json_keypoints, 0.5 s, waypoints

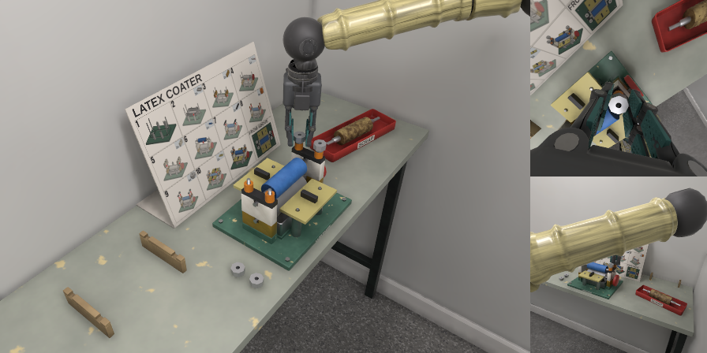R 695 -482 172, 0 0 -100, -95 -32 0, 28. Base. Camera 432 397 792, 29 -72 -63, -93 -37 0
{"arm": {"points": [695.5, -481.8, 291.7, 717.9, -474.0, 171.6, 672.3, -489.5, 171.8]}, "base": [0.0, 0.0, 0.000]}

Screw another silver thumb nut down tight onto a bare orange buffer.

{"arm": {"points": [696.1, -481.0, 311.8, 721.8, -472.2, 191.7, 669.7, -489.6, 191.9]}}
